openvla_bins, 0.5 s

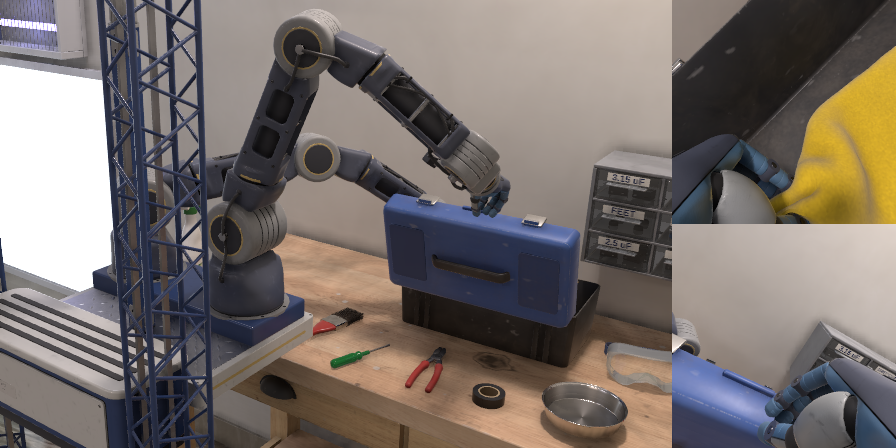R 272 -29 1443, -8 70 71, 73 -44 52, 4, tips 12 31 105, 18 48 105, 3 47 105, -10 48 102. L 274 185 1795, -10 99 -10, -52 -14 -84, 12, tips 10 -16 104, 18 -40 105, 2 -40 106, -11 -40 103. Camera 1671, 3 -94 -33

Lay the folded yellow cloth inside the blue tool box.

128 128 128 128 128 128 11 128 128 128 128 128 128 128 128 128 128 128 128 128 128 128 128 128 128 166 125 168 142 130 82 138 127 92 133 127 100 130
